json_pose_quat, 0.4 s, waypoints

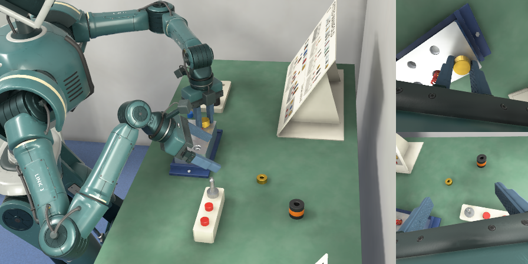R 467 -265 1035, 76 9 -64, 11 -99 0, 110. L 460 11 936, -1 0 -100, 86 51 0, 28. Base. Camera 460 -1264 1799, -1 82 -58, 100 -4 -8
{"right": {"position": [0.467, -0.265, 1.035], "rotation": [0.025, -0.904, -0.050, -0.424], "gripper": 0.110}, "left": {"position": [0.460, 0.011, 0.936], "rotation": [0.003, -0.493, -0.870, 0.000], "gripper": 0.028}, "base": [0.000, 0.000, 0.000]}

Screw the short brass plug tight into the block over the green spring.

{"left": {"rotation": [0.003, -0.478, -0.878, 0.000], "gripper": 0.043}}
